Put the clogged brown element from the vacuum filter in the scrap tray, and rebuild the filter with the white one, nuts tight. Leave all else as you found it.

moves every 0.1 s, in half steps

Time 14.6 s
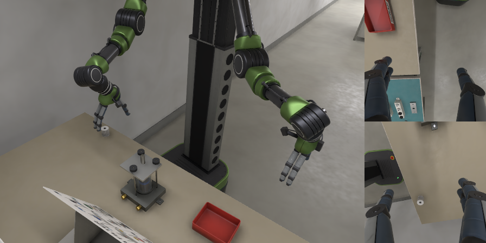C537 R436671475500600500430500429126t500425646i512574647m488574647e450590542 L602661404500600500570500571126t500575645i512426647m488426647e567602475

R501498504 L499498504
R497490495498500501500 L487496500500504500500
R491476483493500502500 L470496495500510500500
R470462468484502506500 L439494488500518500500
R445452461474502511500 L407494483499528502500
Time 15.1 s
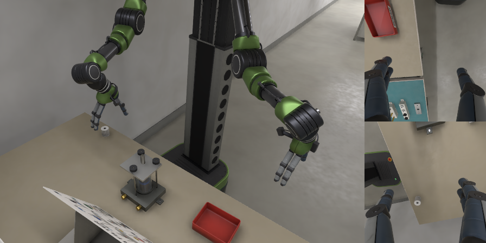C537 R433667471498600495430495429126t500425646i512574647m488574647e450589541 L596661402500600501574500567126t500575645i512426647m488426647e565603475

R425472486466502515500 L383492480498534501500
R416504531465502519500 L370490482498538501500
R424536582470502518500 L365490489498540501500
R444550613474502517500 L366488496499540502500
R463550631480500517500 L366488502499542502500
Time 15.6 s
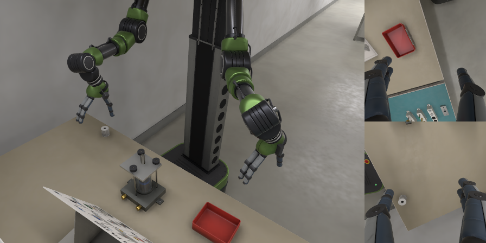C537 R417670480487595473430472434126t500425646i512574647m488574647e450604559 L569659398499600500590501544126t500575645i512426647m488426647e554605478

R480546638485500516500 L367490506499542502500
R491538641488502513500 L367492511499542502500
R501530644490502512500 L368490515499540502500
R511520645492502512500 L366488523500540500500
R519512647494500513500 L368488530500540500500
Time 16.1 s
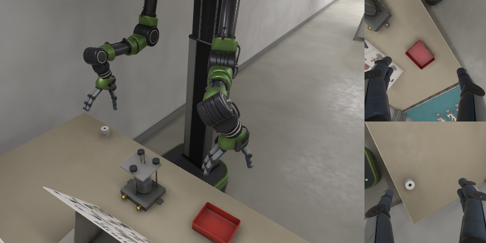C537 R416677509478591465433460437126t500425646i512574647m488574647e461619589 L541657400499600500599501515126t500575645i512426647m488426647e543608482

R528502646495500511500 L368488536500542500500
R534492646495502511500 L371488541499542502500
R539482641497502510500 L373488548499542502500
R544474638497502510500 L375488555500542500500
R548466633499500510500 L378488560498542499500
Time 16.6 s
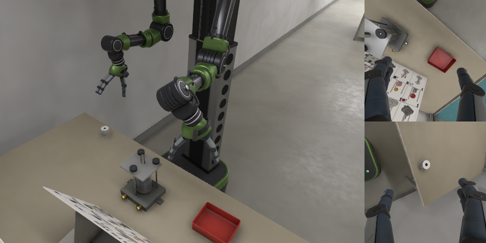C537 R422674539471588462436453439126t500425646i512574647m488574647e478622616 L514655408499600501599501485126t500575645i512426647m488426647e533610489

R553458631499500510500 L381488565498544499500
R557450625499500510500 L385488570500544500500
R558442622500502508500 L388486575500544500500
R560436614502502509500 L395486579500542500500
R558430605 L401488579500540500500
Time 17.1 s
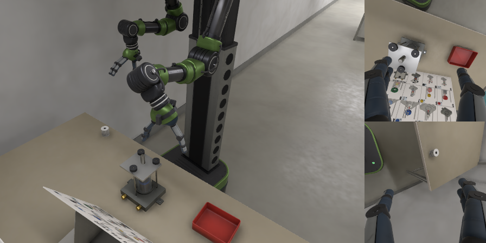C537 R434663564465586462439449440126t500425646i512574647m488574647e498614637 L490653423500600500589500455126t500575645i512426647m488426647e527612498

R550436586502500507500 L419488570500534500500
R537450563 L440492555500526500500
R524468538 L464496535500516500500
L482498518
hold
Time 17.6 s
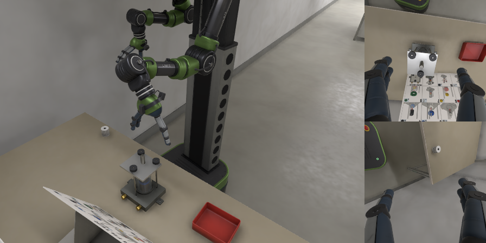C537 R439655575463585463440447439126t500425646i512574647m488574647e510606646 L480652431501600500582499442126t500575645i512426647m488426647e524613503

hold
hold
hold
hold
hold
hold
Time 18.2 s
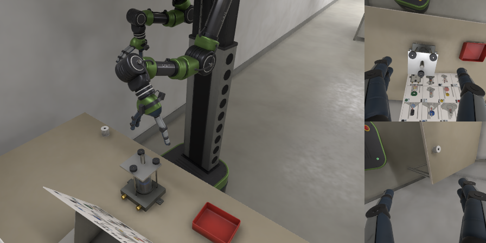C537 R440655575463585463440448439126t500425646i512574647m488574647e510606646 L480652431500600500582500442126t500575645i512426647m488426647e524613503

hold
hold
L501496502
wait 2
L501498502500502500500
hold
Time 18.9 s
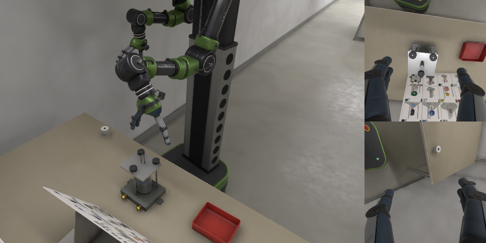C537 R440655575463585463440448439126t500425646i512574647m488574647e510606646 L480651431500600500581500442126t500575645i512426647m488426647e524613503

hold
hold
L506500502
L510500501500498500500 B501500498
L518498501 B503499496
L525498501500496500500 B505498493
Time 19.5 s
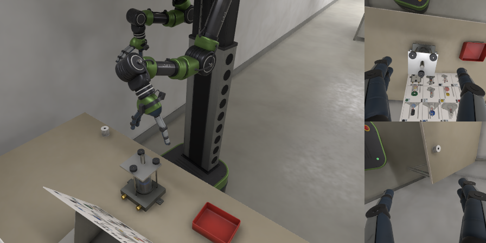C537 R439655575463585463440448440126t500425646i512574647m488574647e510606646 L480651431500600500581500442126t500575645i512426647m488426647e524614503

L533500501500496500500 B506498492
L541500502500494500500 B507498490
L551500503500494500500 B508498488
L560498503500494500500 B510497486
L566498503500492500500 B511497484
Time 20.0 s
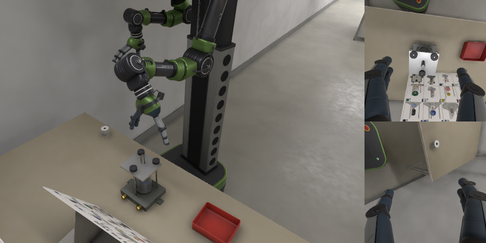C537 R435655577461585465437448442126t500425646i512574647m488574647e508606645 L479651431500600500581500441126t500575645i512426647m488426647e522616503

L573498501500492500500 B512496483
L577498502500490500500 B513496481
L583498502500490500500 B514496480
L589500503500490500500 B514496479
L593500503500490500500 B515495478
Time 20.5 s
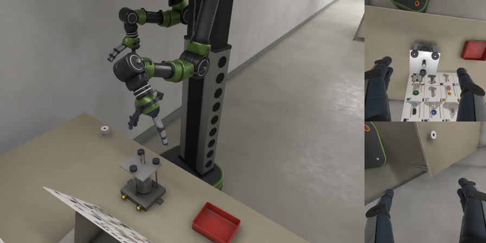C537 R428655580459585468433448447126t500425646i512574647m488574647e506606643 L478652431499600500581501441126t500575645i512426647m488426647e518619505

L597498504498490499500 B516495478
L599498504499488498500 B516495477
L601500503501488498500 B516495476
L603500504501488498500 B516494476
L603498504500488500500 B517494476
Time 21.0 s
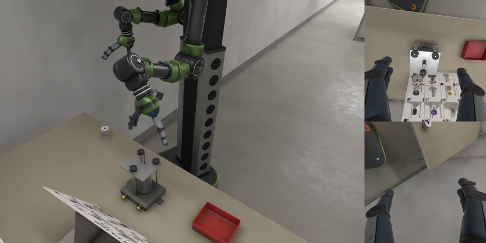C537 R420655585456585471429448453126t500425646i512574647m488574647e503606640 L478652431500600500581500441126t500575645i512426647m488426647e513621508

L603498504498488499500 B517495476
L601498503499488498500 B516495476
L599500502501488498500 B515495477
L598498502501488498500 B515495478
L593498503500488500500 B515496479
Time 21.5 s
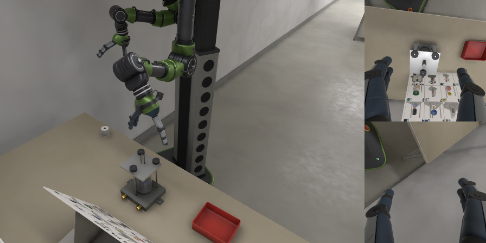C537 R412655590454585475425448459126t500425646i512574647m488574647e500606638 L478651431500600500581500441126t500575645i512426647m488426647e506622512

L589498503498490499500 B514496480
L583500502498490499500 B514496481
L579500503501490498500 B513496482
L572498503501492498500 B511496483
L564498502501492498500 B510497485
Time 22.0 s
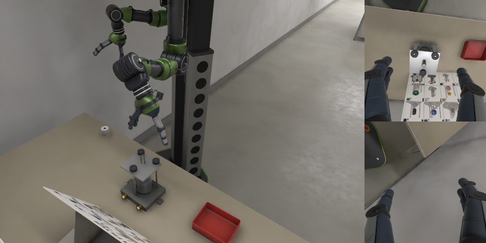C537 R407655594453585478423448464126t500425646i512574647m488574647e498606636 L478651431500600500581500441126t500575645i512426647m488426647e498622516

L560498503 B509497487
L552500501498494499500 B508498489
L544500500 B506498491
L535500502500496500500 B505499493
L525500501 B504499495
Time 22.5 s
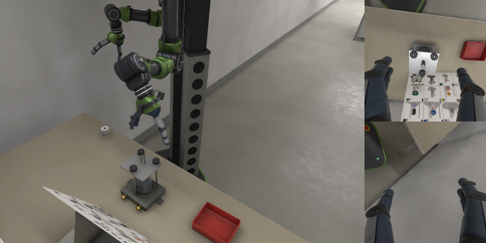C537 R404655597452585480422448467126t500425646i512574647m488574647e496606636 L479651431500600500581500441126t500575645i512426647m488426647e493622519

L516498501500498500500 B502499497
hold
hold
hold
L502500501
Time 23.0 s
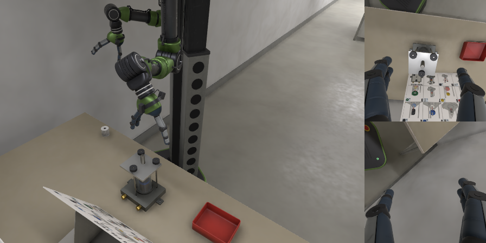C537 R404655597452585480421448467126t500425646i512574647m488574647e496606636 L479651432500600500581500441126t500575645i512426647m488426647e492622520

hold
hold
hold
L487518500500502500500
L473538498
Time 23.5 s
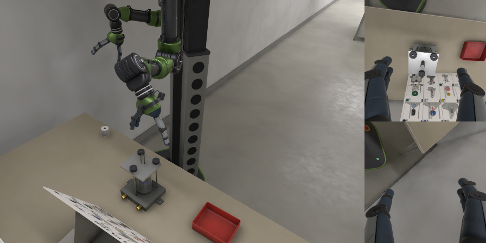C537 R404655597452585480421448467126t500425646i512574647m488574647e496606636 L478653431500600500581500441126t500575645i512426647m488426647e492622520

L461554497500504500500
L456558495500504500500
L459556496500504500500
L463548497500504500500
L477532499
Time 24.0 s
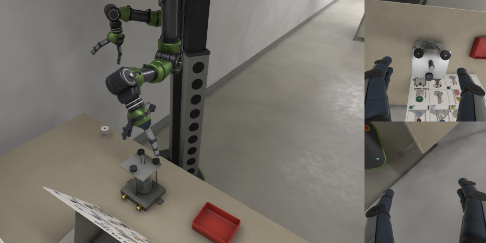C537 R404655597452585480421448467126t500425646i512574647m488574647e496606636 L470664430501600500579500439126t500575645i512426647m488426647e492622518

hold
L498504501
hold
hold
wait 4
L504526499
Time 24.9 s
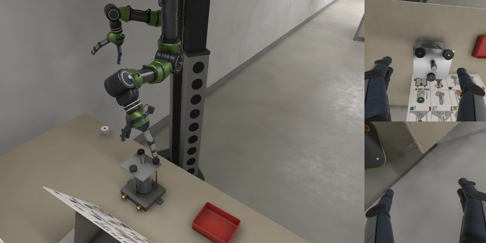C537 R404655597452585480421448467126t500425646i512574647m488574647e496606636 L469665430500600500579500439126t500575645i512426647m488426647e492622518

L509552498
L513568500500498500500
L512564502
L512544510498498501500
L512522522
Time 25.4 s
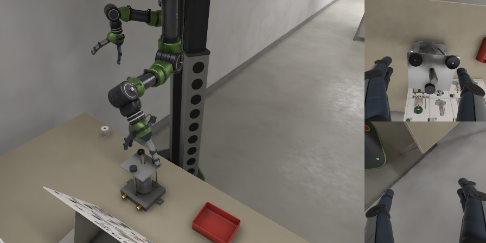C537 R404655597452585480421448467126t500425646i512574647m488574647e496606636 L471677430500600500579500439126t500575645i512426647m488426647e493622520

L513506541
L509500555
L491500560
L469500555t500493503
L447500532t500490505
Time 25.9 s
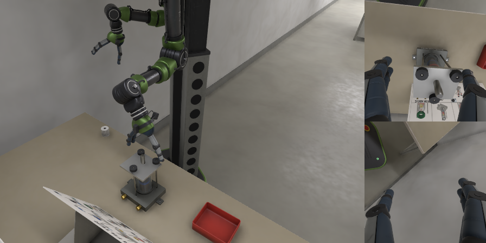C537 R404654597452585480422448467126t500425646i512574647m488574647e496606636 L472677439500600499580499440126t500585641i512426647m488426647e497621527

L435500501t500486507
L443502466t500485507
L456502437t500484507
L487504425t500488504
L525504443t500501499
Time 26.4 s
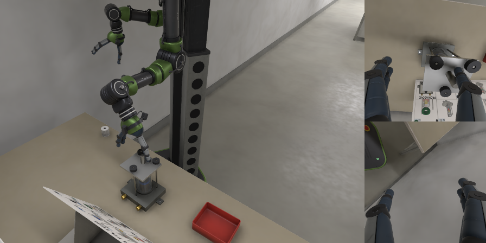C537 R404655598452585480421448467126t500425646i512574647m488574647e496606636 L463678435501600499581499441126t500569648i512426647m488426647e493622519

L548498473t500505498
L559496505t500507498
L549496538
L529498557
L500500565t500498500
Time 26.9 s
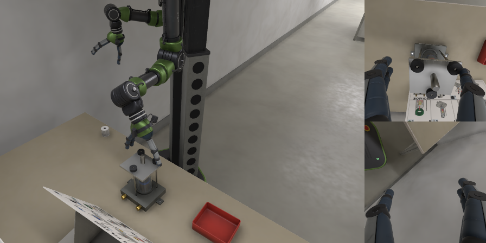C537 R404654597452585480421448467126t500425646i512574647m488574647e496606636 L472677434499600499579500439126t500581643i512426647m488426647e495622524

L470502558t500493503
L447500532t500489505
L435500501t500485507
L441502466t500483507
L456502439t500483507
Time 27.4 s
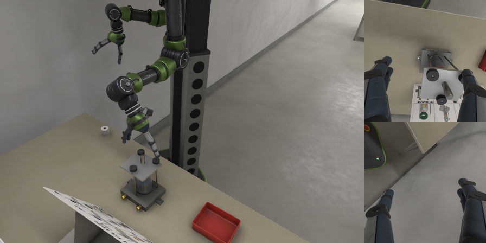C537 R405654598451585479422447467126t500425646i512574647m488574647e496606636 L467677442502600499583498444126t500583642i512426647m488426647e497621524

L481504423t500482507
L521508437t500497501
L548502471t500505499
L559498505t500507498
L551496540t500507498
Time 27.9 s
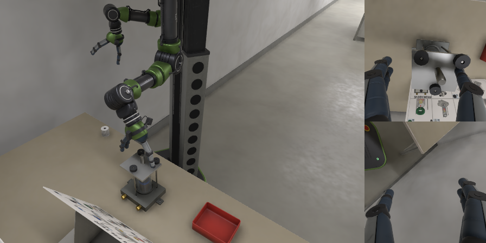C537 R403655596452585480421448467126t500425646i512574647m488574647e496606635 L469678430500600500580500440126t500572647i512426647m488426647e493622520

L530496559t500504498
L499500566
L468500557
L445500530t500491504
L434500499t500487506
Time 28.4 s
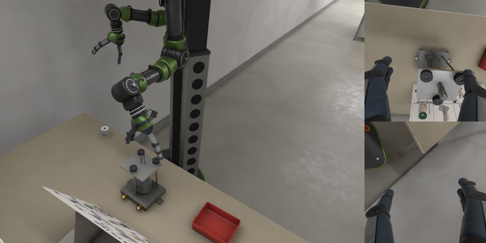C537 R404654597451585480422447467126t500425646i512574647m488574647e496606636 L470677441500600499580499440126t500585641i512426647m488426647e498621527

L442500464t500486507
L458502437t500487506
L493506431t500494503
L526502447t500501499
L549498475t500503499
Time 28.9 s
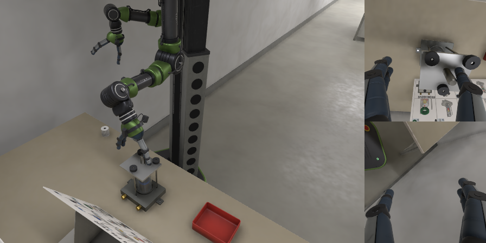C537 R403655597452585480421448467126t500425646i512574647m488574647e496606636 L464678432500600500580500440126t500571647i512426647m488426647e493622519

L558496507t500504498
L549496538
L529498557t500502499
L500500565
L470502558t500493503
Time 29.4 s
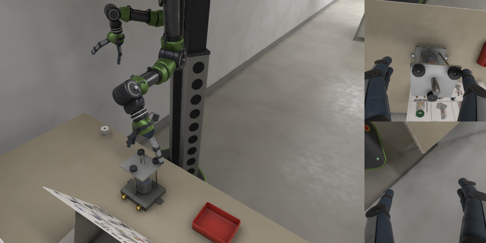C537 R404654597452585480422448467126t500425646i512574647m488574647e496606636 L473677437500600499579500439126t500584641i512426647m488426647e496621526

L447500532t500489505
L435500501t500485507
L439500465t500484508
L456502439t500487506
L494506436t500496502
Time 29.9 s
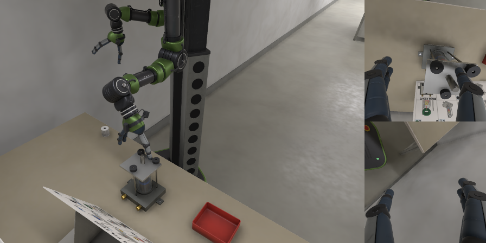C537 R404655598452585480421448467126t500425646i512574647m488574647e496606636 L463677437500600499580499441126t500570648i512426647m488426647e495622521

L530502448t500503498
L548496473t500506498
L557498504500502500500t500505498
L547498537
L529498557
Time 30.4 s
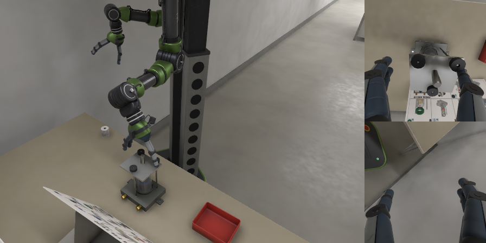C537 R404655597452585480421448467126t500425646i512574647m488574647e496606635 L471677432499600499579500439126t500578645i512426647m488426647e494622522

L501500567
L472500558t500492503
L447500532t500488505
L435500501t500485507
L439500465t500485507
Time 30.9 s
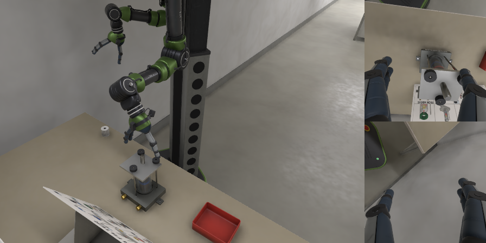C537 R405654598451585480422447467126t500425646i512574647m488574647e496606636 L468677442501600500581499442126t500579643i512426647m488426647e497621526

L458502439t500489505
L497504439t500499501
L529500450t500504498
L547496474t500505498
L557498504t500504498
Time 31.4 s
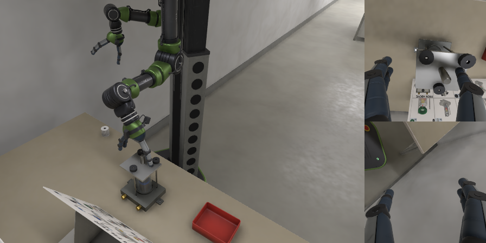C537 R404655597452585480421448467126t500425646i512574647m488574647e496606636 L467678431500600500580500440126t500573646i512426647m488426647e493622519

L548498535
L529500557
L501500567
L472500560t500493504
L446500534t500488506
